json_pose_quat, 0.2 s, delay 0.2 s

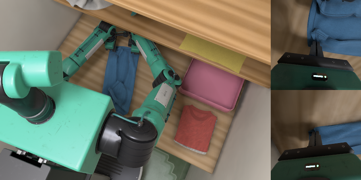R 652 -25 16, -1 7 -100, -98 -20 -1, 2. L 627 103 16, 1 -7 -100, -98 -20 0, 3. Base. Camera -22 -304 1265, 33 15 -93, 35 -94 -2
{"right": {"position": [0.652, -0.025, 0.016], "rotation": [0.026, -0.776, 0.630, 0.025], "gripper": 0.002}, "left": {"position": [0.627, 0.103, 0.016], "rotation": [0.024, 0.774, -0.633, 0.026], "gripper": 0.003}, "base": [0.000, 0.000, 0.000]}

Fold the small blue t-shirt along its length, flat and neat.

{"right": {"position": [0.649, -0.028, 0.029], "rotation": [0.047, -0.779, 0.625, 0.011]}, "left": {"position": [0.623, 0.104, 0.028], "rotation": [0.001, 0.775, -0.630, 0.044], "gripper": 0.002}}
